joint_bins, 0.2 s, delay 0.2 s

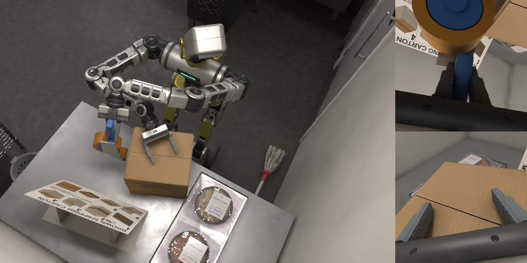R joints 86 30 -81 114 -132 44 46, 477 81 223, 54 74 -41, 81 -59 0, 94. L joints 119 -20 -87 47 -115 97 -96, 552 -101 356, 73 25 -64, -37 93 -6, 22. Torso joints 409. Base. Camera 932 363 1562, -42 -14 -90, -45 89 7

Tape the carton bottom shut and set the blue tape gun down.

128 128 128 128 128 128 128 217 128 135 128 141 129 131 132 27 128 128 128 128
